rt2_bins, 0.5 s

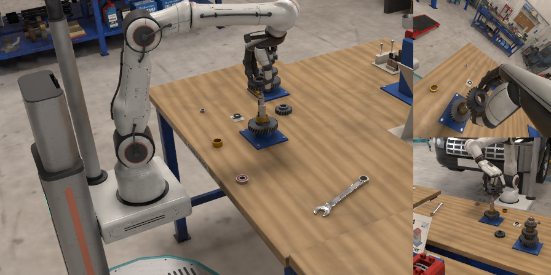R 526 40 216, 0 0 -100, 3 100 0, 74, tips 21 19 177, 34 115 178, 9 114 178, -15 60 80, -31 60 72. Base. Camera -258 -1470 998, 31 81 -50, 91 -40 -10

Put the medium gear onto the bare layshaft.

0 127 126 93 127 130 128 145 128 128 128 128 128 128 128 128 128 128 128 128 128 128 128 128 128 128
